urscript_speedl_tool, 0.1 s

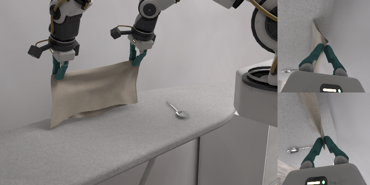R -15 257 1128, -24 91 33, -54 -41 73, 2. L -223 257 976, -23 92 32, -54 -40 74, 2. Camera 1299, 0 31 95, 100 1 0

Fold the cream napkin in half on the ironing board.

speedl(in_tool([0.000, 0.000, 0.000, 0.00, 0.00, 0.00]), a=5) # right
rq_move(255) # right
speedl(in_tool([0.000, 0.000, 0.000, 0.00, 0.00, 0.00]), a=5) # left
rq_move(237) # left
